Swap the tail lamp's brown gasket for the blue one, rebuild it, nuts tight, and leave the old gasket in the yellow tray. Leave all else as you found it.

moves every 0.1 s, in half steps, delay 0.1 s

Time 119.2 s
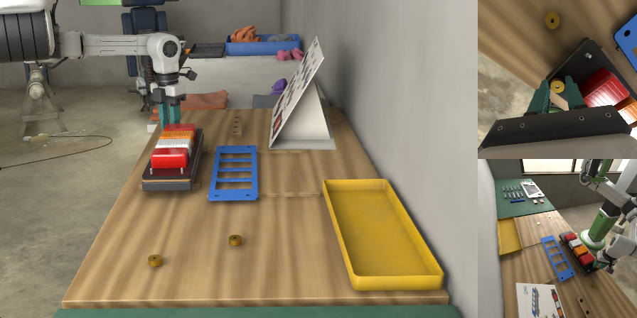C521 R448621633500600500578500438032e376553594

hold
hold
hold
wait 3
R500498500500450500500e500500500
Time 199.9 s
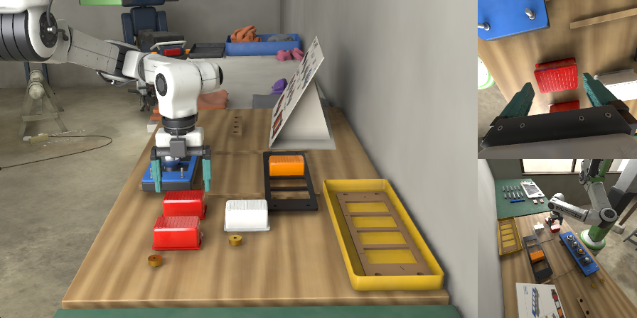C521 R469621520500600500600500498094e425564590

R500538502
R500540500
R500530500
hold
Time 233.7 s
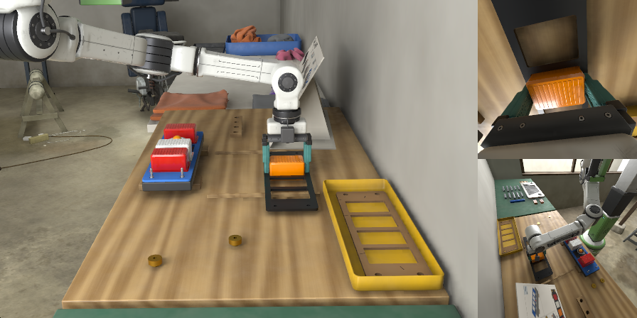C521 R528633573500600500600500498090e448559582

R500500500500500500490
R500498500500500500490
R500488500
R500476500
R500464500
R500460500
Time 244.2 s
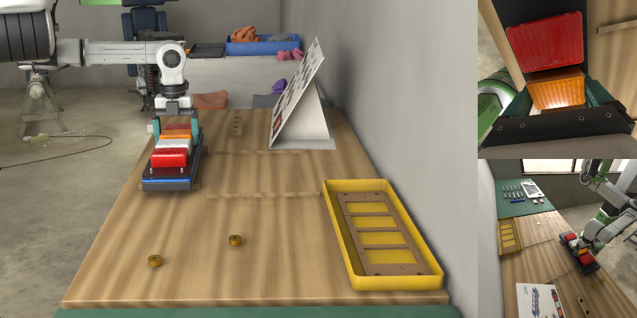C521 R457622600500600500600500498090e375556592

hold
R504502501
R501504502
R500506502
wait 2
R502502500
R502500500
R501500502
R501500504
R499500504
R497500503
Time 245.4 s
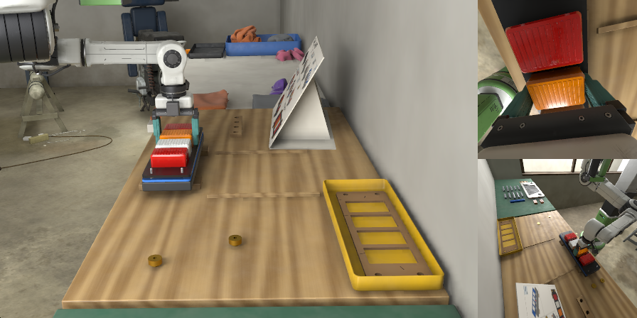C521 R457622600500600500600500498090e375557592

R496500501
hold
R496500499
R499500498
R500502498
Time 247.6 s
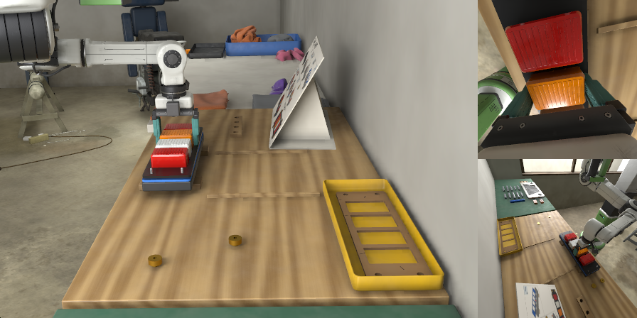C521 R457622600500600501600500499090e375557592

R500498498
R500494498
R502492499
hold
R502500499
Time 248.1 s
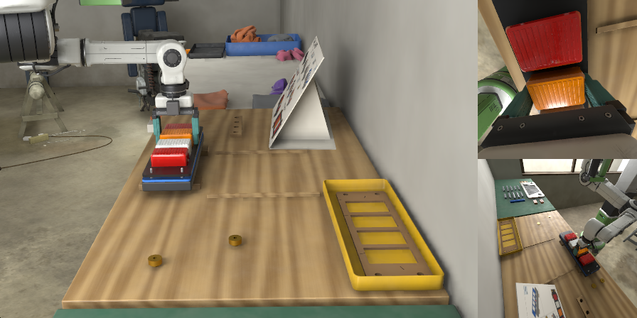C521 R457621600500600500600500499090e375557593

R500504498
R500506498
R500506498
R500506498
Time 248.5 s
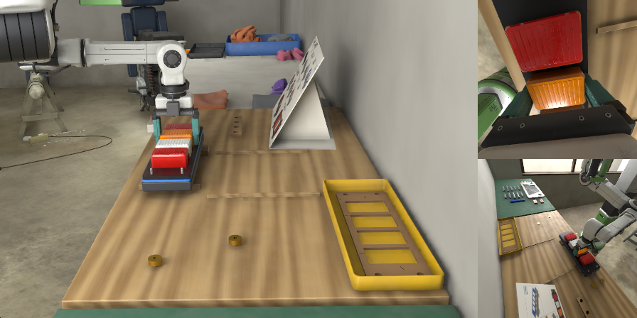C521 R457622600500600501600500499090e375557592

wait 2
R500498498
R500492498
R498492500
R498494501498502500500
hold
R498500501
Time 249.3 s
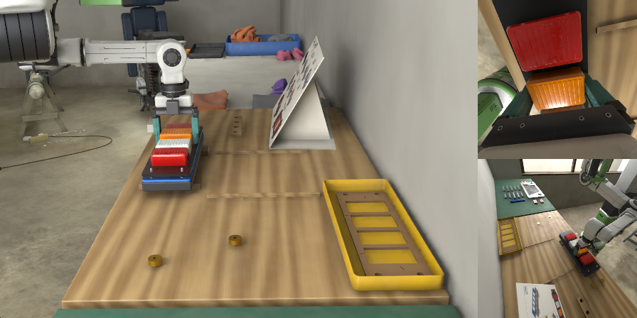C521 R457621600500600500600500498090e375557592

R498502500
R500506500
R500506500
R500506500
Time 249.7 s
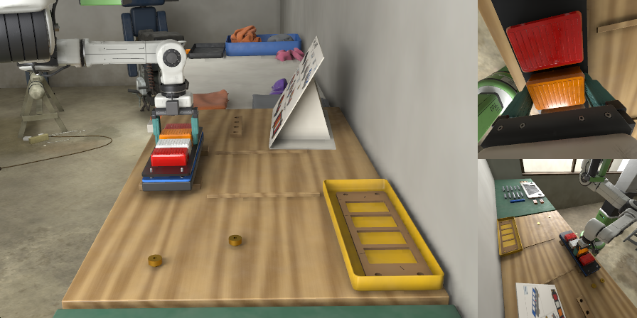C521 R457622600500600500600500498090e375557592

hold
hold
R500500500
R500498500499500498514
hold
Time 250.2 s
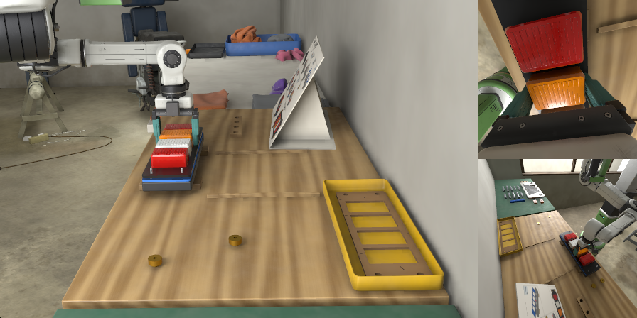C521 R457622600500600500600500498090e375557592

R500498498500500500500
hold
hold
hold
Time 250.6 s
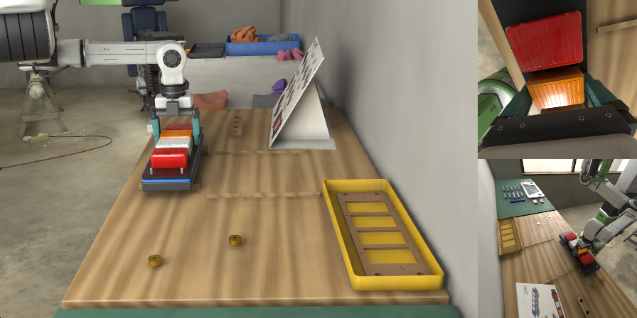C521 R457622600500600500600500498094e375557592

R500498500e500492502
R500486500
R500476500
R500482500
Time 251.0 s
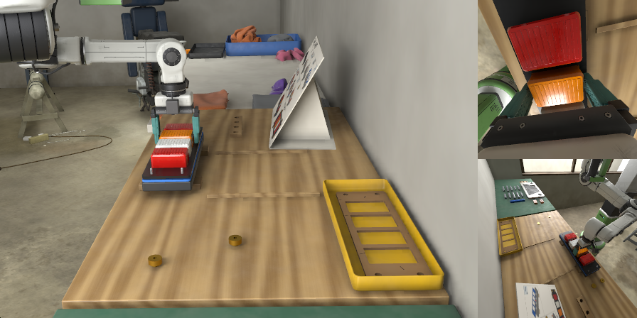C521 R457619600500600500600500498094e375555593

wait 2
R500498500500500500460
R500498500500500500460
R500500500500500500460
hold
R500500500500500500460
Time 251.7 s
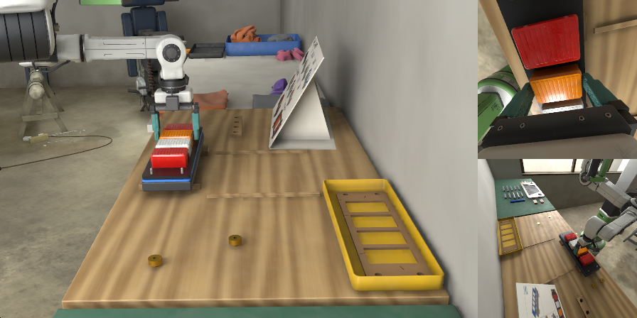C521 R457619600500600500600500498087e375555593

R500500500500500500490
R500500500500500500490
R500498498500500500490
R501498496
R500500498496500499500
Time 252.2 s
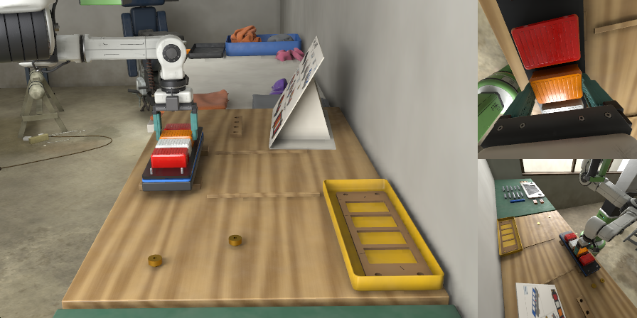C521 R457619600500600500600500498085e375555593

R500500500494500499500
R500500502494500501500
R500500502494500501500
R500500502
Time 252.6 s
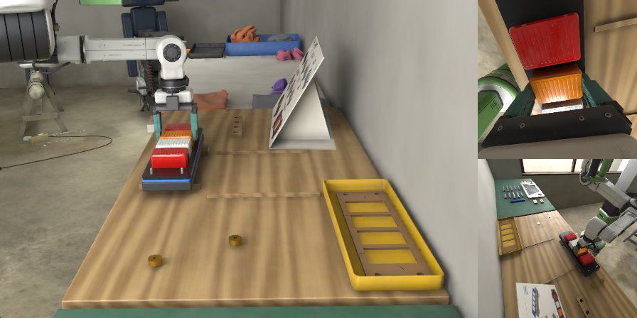C521 R457619600500600496600500498085e375556593

R500500502498500500500
hold
R500502500
hold
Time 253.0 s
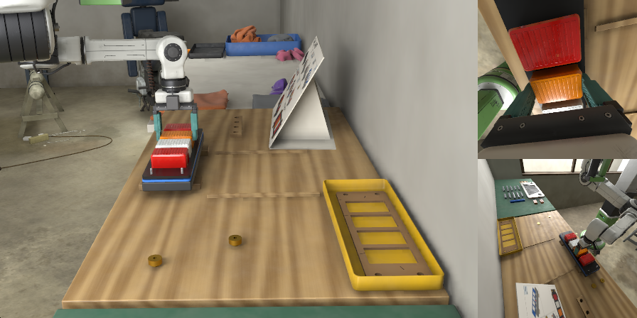C521 R457619600500600494600500498085e375556593

hold
R500502500500500500514
hold
hold
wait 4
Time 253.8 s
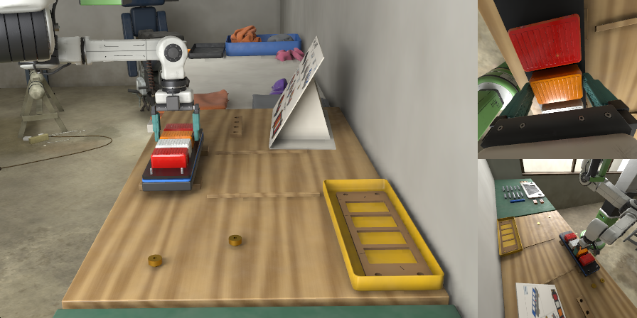C521 R457619600500600494600500498094e375556593

hold
R500484500
R500458500
R498442510502478500460
R494444527501438502460e497470505
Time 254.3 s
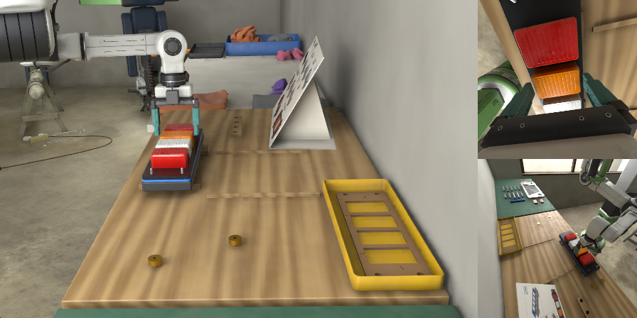C521 R457611601500600495599500510094e375553593

R491458557501406504460e499478504
R485474589501390504500e503488503
R483488607503386505500e509492504
R482496613503384505460e515494506
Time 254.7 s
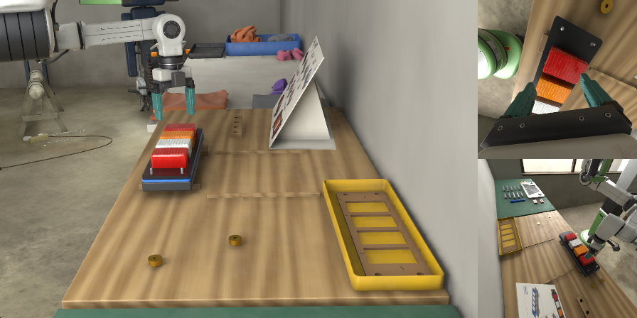C521 R454606617500600496570503572076e375549594

R483498613503384505460e525492508
R481500615503384503500e533494510
R482512611503384503500e539500509
R483534605503384503500e546510507
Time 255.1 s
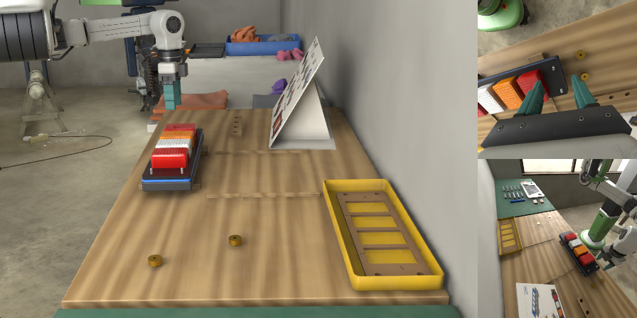C521 R450607641500600498492502600047e382548596

R489556582504396501500e544522504
R493576548504418501500
R497584520504448501500
R499578506502476500500
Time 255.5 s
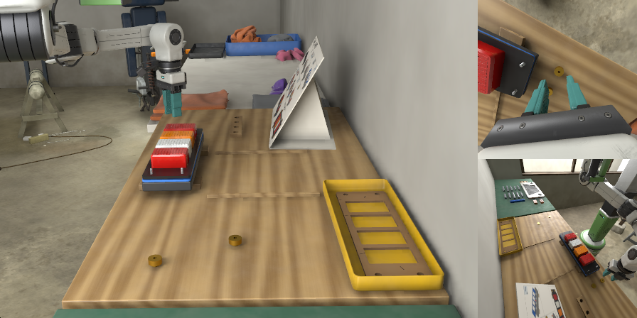C521 R448621653500600499436501577036e389555596

R500554502
R500526500
hold
hold
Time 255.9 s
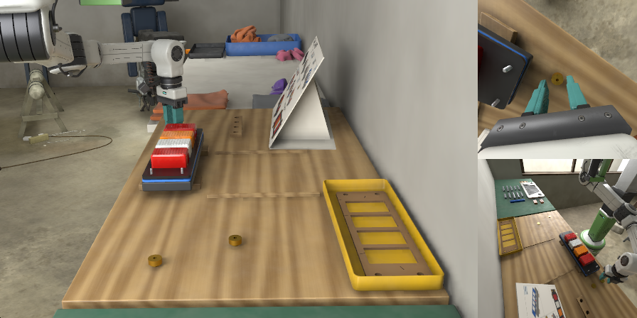C521 R448628653500600500434500575036e391559595

hold
R500516500
R500530500
R500532498
R500522500
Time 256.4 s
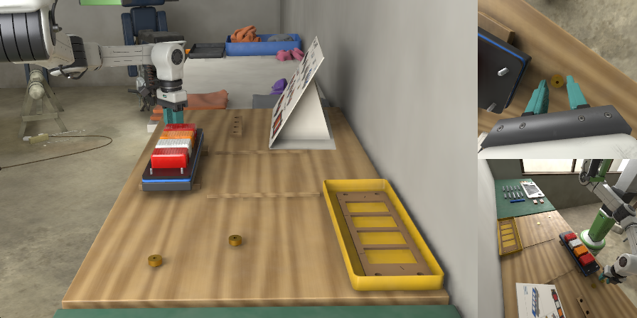C521 R448633653500600500434500575036e392561594

R500514500
hold
hold
R500498500502502500464
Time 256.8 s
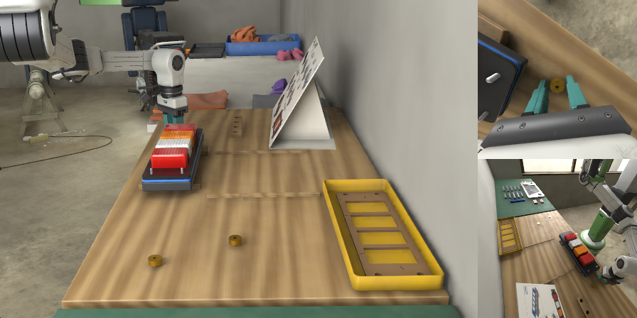C521 R448635653500600500434500575036e392562594

hold
R500498500500500500500
hold
hold
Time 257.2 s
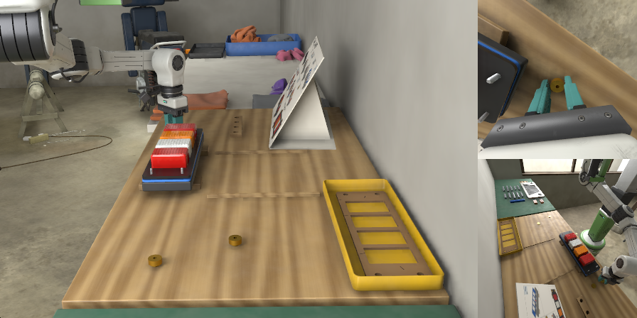C521 R448635653500600500435500576025e392562594

hold
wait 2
R500490500
R500478500
R498464500e490476506
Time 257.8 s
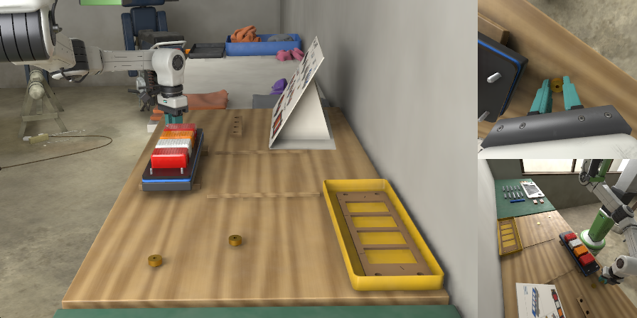C521 R449633653500600500435500576024e392561594

R499460498
R500472500
hold
hold
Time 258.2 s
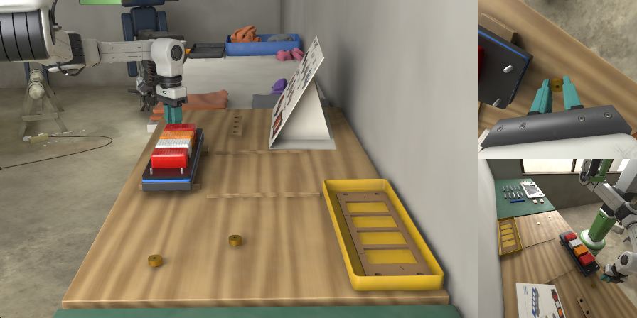C521 R448627653500600500435500576024e390558595

hold
R500476498500456500500
R499452496500410500500
R498430489500392500500e482474506
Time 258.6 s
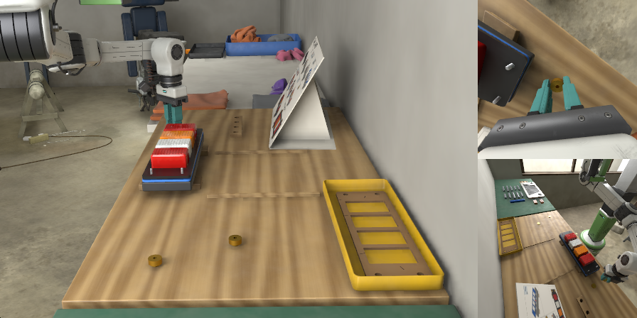C521 R449624653500600500420500560024e389557595

R500420482498392500500e478468505
R499420469498394500500e471474501
R500432457498394500500e471484499
R499462444498396500500e468500495
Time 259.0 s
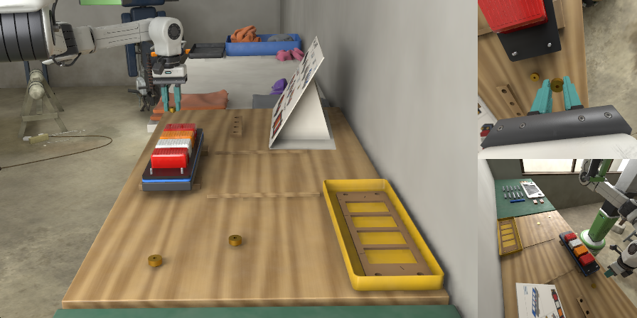C521 R448608648500600501401500486024e383551596

R500488438498396500500e468520488
R500516440498394500500e473536485
R501534451498392500500e483542486
R499544469498390501500e493544486
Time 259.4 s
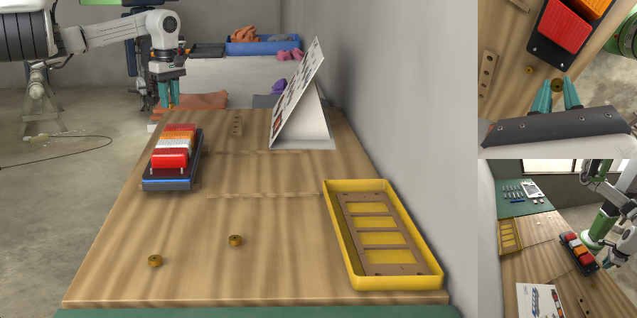C521 R448607636500600501439501421024e377557593

R498544489498392500500e501542488
R500530500500426500500
R500512500500470500500
R500502500500494500500
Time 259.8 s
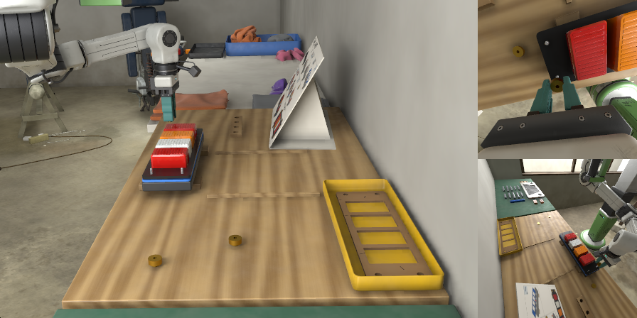C521 R448615633500600500496500400024e378563591

hold
hold
R500504498500496500500
R500510498500492500500
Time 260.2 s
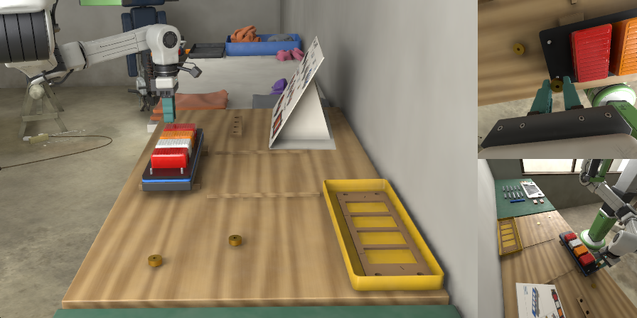C521 R448616633500600500498500400024e378564591

R500512500
R500512500
R500512500
R500512500
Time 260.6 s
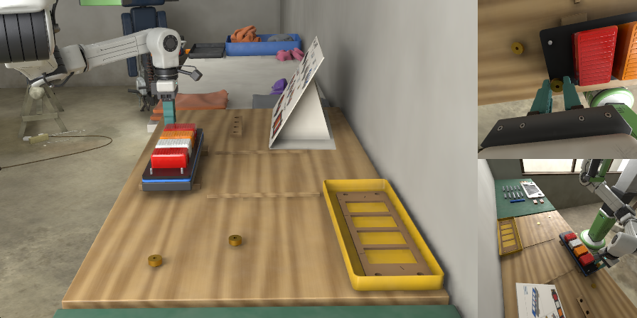C521 R448618633500600500501500400024e378565590

R500512500
R500510500
R500506500
hold
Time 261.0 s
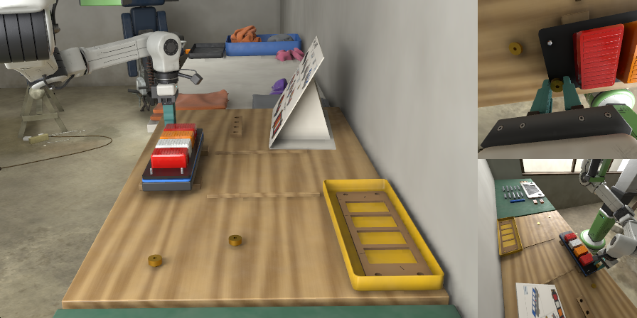C521 R448620633500600500501500400024e378566590

hold
R500502498500548500500e494490501
R500502498500598500500
R500502500500620500500e496476507
R500502500500622500500
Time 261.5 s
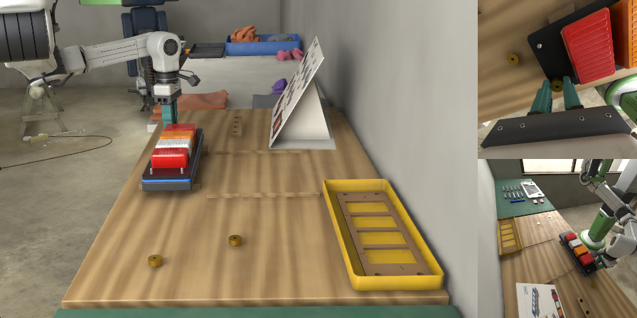C521 R448620633500600500447500415024e377563591

R500502500500622500500
R500502500502622500500e495480505
R500502500502622499500
R500502500500622498500
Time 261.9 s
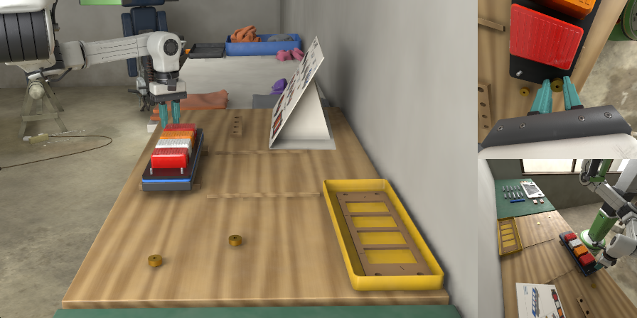C521 R448620633500600500403500477024e377559592

R500502500500622500500e497484503
R500500500500622500500
R500500500500622500500
R500500500502622500500e499484504
